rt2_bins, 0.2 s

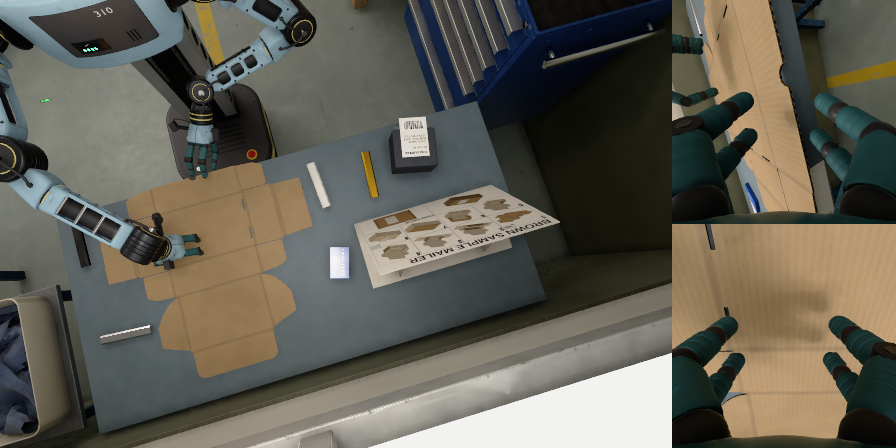R 572 -52 49, 0 0 -100, -1 100 0, 75, tips 19 -46 131, 19 45 131, -19 45 131, -19 -46 131. L 350 49 22, 74 -34 -57, -52 24 -82, 50, tips 19 33 131, 19 -33 131, -19 -33 131, -19 33 131. Base. Camera 744 339 1110, -12 4 -99, 27 96 0

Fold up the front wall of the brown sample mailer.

0 127 129 123 128 128 128 83 128 128 128 128 128 128 128 128 128 128 128 128 129 128 128 128 128 128 141 128 128 128 128 128 128 128 128 128 128 128 128 128 128 128
